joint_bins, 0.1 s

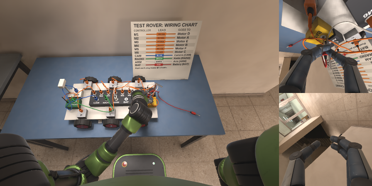R joints 89 15 118 -12 -34 -145, 108 -862 1209, 20 -87 -44, 39 49 -78, 26, tips 0 -22 146, 12 21 147, -12 21 147. L joints -46 -7 120 133 72 92, 468 -58 962, 49 -39 -78, 78 59 19, 0, tips 0 9 142, 12 5 142, -12 -13 146. Torso joints 658. Base. Head -1 60. Camera 98 -4 1647, 50 -1 -87, -3 -100 0

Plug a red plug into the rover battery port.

128 128 128 128 128 128 53 128 128 128 128 128 128 128 128 128 128 128 129 128 129 127 0 128 132 130 128 124 130 128 125 130 128 128 128 128 128 128
